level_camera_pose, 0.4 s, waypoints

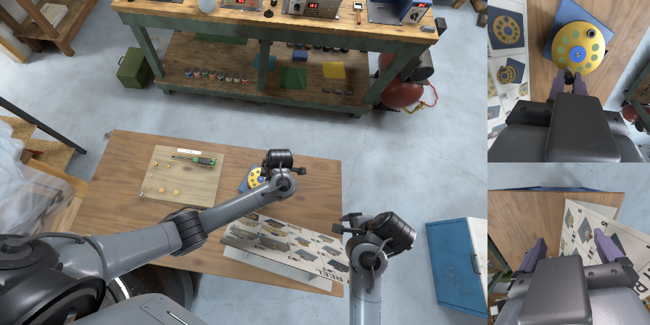R 330 713 38, 0 100 0, 5 0 -100, 94. L 103 795 245, -1 100 0, 24 0 97, 19. Base. Camera 912, 0 93 38, 100 0 0
R583678260500600500505500400094 L526699311499600500524500597019 B500500500

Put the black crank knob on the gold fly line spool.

L526700311499600500523500597000
